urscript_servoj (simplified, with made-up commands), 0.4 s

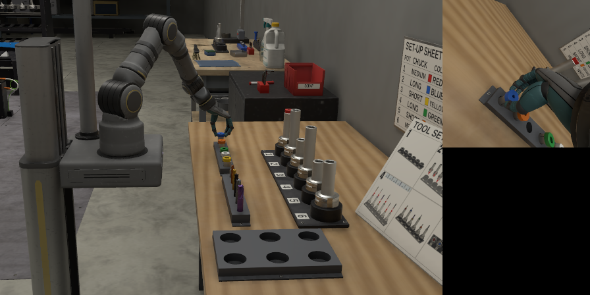R joints -51 38 8 100 -67 38 108, 387 374 61, 0 0 -100, 100 3 0, 21, tips 13 21 104, 20 54 106, 5 56 105. Torso joints 573. Base. Camera 211 -1543 616, 9 95 -30, 100 -9 2
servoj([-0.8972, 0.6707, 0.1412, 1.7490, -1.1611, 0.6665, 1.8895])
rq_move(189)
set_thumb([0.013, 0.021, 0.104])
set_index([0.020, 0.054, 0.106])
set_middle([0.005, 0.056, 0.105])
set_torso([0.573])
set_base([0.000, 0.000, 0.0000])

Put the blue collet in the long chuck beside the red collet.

servoj([-0.8116, 0.5073, 0.2067, 1.7589, -1.0124, 0.7336, 1.6623])
rq_move(236)
set_thumb([0.014, 0.032, 0.102])
set_index([0.020, 0.050, 0.104])
set_middle([0.005, 0.051, 0.103])
